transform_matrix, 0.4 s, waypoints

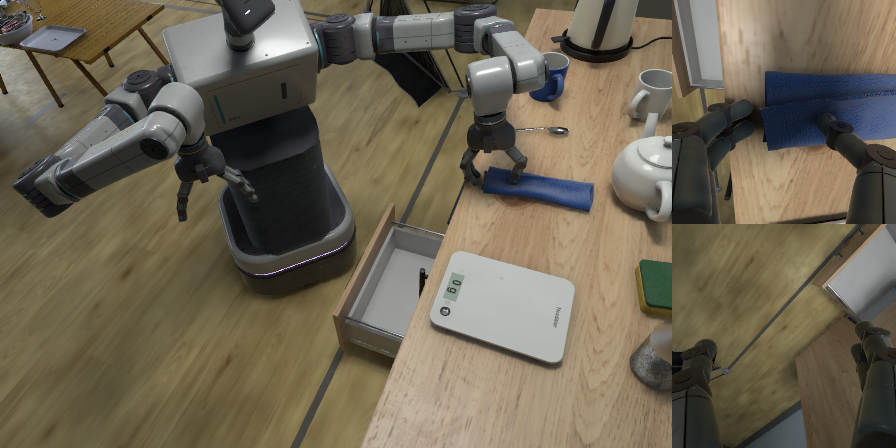R 563 -171 877, 0 0 -100, 0 100 0, 126, tips 0 -75 146, 12 74 147, -12 74 147. L 703 399 822, 11 12 -99, 66 74 17, 60, tips 0 40 145, 12 -37 146, -12 -37 146. Camera 1327 -98 1576, -65 14 -75, 34 93 -12
right matrix: -1.000 -0.001 -0.004 0.563 -0.001 1.000 -0.002 -0.171 0.004 -0.002 -1.000 0.877; gripper: 0.126; thumb: 0.000 -0.075 0.146; index: 0.012 0.074 0.147; middle: -0.012 0.074 0.147
left matrix: -0.745 0.657 0.112 0.703 0.667 0.735 0.122 0.399 -0.002 0.166 -0.986 0.822; gripper: 0.060; thumb: 0.000 0.040 0.145; index: 0.012 -0.037 0.146; middle: -0.012 -0.037 0.146

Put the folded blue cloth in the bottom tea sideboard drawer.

right matrix: -1.000 -0.001 -0.005 0.564 -0.001 1.000 -0.002 -0.171 0.005 -0.002 -1.000 0.877
left matrix: -0.748 0.654 0.114 0.706 0.664 0.736 0.131 0.402 0.002 0.173 -0.985 0.817; gripper: 0.050; thumb: 0.000 0.035 0.145; index: 0.012 -0.033 0.147; middle: -0.012 -0.032 0.147
